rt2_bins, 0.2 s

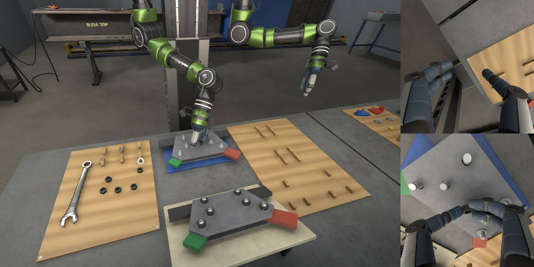R 454 -76 47, 0 0 -100, -77 64 0, 10, tips 0 -15 129, 12 10 130, -12 14 130. L 349 452 164, -1 0 -100, 83 -56 0, 55, tips 0 37 146, 12 -35 146, -12 -36 146. Base. Camera 969 -243 537, -74 24 -63, 28 96 4

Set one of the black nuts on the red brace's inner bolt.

0 128 128 125 128 128 128 242 128 128 128 128 128 128 128 128 128 128 128 128 128 128 128 143 128 128 128 128 128 128 128 128 128 128 128 128
